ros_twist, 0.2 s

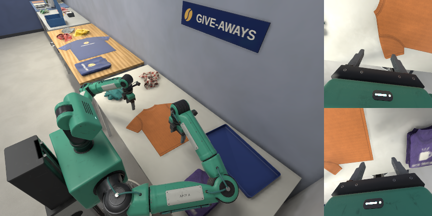R 482 -122 210, 0 0 -100, -6 -100 0, 80. L 438 334 141, 0 0 -100, -6 -100 0, 82. Base. Camera 71 -511 950, 45 57 -69, 79 -62 0

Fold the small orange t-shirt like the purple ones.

right_twist: {linear: {x: -0.024, y: 0.018, z: -0.065}, angular: {x: -0.01, y: 0.01, z: -0.69}}
right_gripper: {position: 0.040}
left_twist: {linear: {x: -0.031, y: -0.036, z: -0.042}, angular: {x: 0.00, y: 0.00, z: -0.68}}
left_gripper: {position: 0.042}
cmd_vel: {linear: {x: 0.000, y: 0.000}, angular: {z: 0.00}}
